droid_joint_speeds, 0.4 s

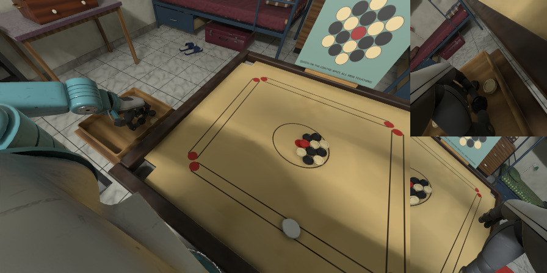R joints 86 50 -46 132 -123 105 -117, 527 -211 870, 0 0 -100, 100 0 0, 96, tips 15 -12 123, 21 106 124, 4 106 125. L joints 111 122 -119 133 40 -41 50, 362 486 683, 0 0 -100, -95 -30 0, 14, tips 17 -26 106, 17 -67 108, 6 -45 64. Torso joints 105. Camera 222 49 1143, 44 40 -81, 67 -74 0

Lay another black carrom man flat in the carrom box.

[0.00, 0.00, 0.00, 0.00, 0.00, 0.00, 0.00, 0.00, 0.000, 0.000, 0.000, 0.000, 0.000, 0.000, 0.000, 0.000, 0.000, 0.07, -0.06, -0.21, -0.08, -0.20, 0.08, 0.13, 1.00, 0.000, 0.000, 0.000, 0.000, 0.000, 0.000, 0.000, 0.000, 0.000, 0.000]
